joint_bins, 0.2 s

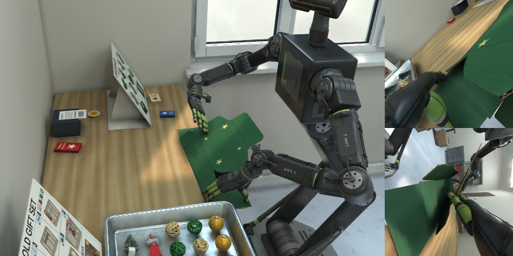R joints 16 56 -31 100 111 -54 -123, 435 -202 856, 58 38 -72, -42 90 13, 30, tips 58 103 74, 27 143 97, 4 153 102, -18 145 97, -40 123 85. L joints 11 61 -43 125 26 -54 45, 375 219 809, 0 -4 -100, -96 27 -1, 96, tips 12 21 118, 21 -115 119, 4 -115 120, -13 -116 116, -28 -113 96. Torso joints 442. Base. Camera 737 1356 1791, -17 -84 -51, -98 19 2

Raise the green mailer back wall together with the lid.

129 129 127 129 127 128 132 74 127 128 128 128 128 128 128 128 128 128 128 128 128 128 128 128 128 128 128 128 128 128 255 128 128 128 128 128 128 128 128 128 128 128 128 128 128 128 128 128 128 128
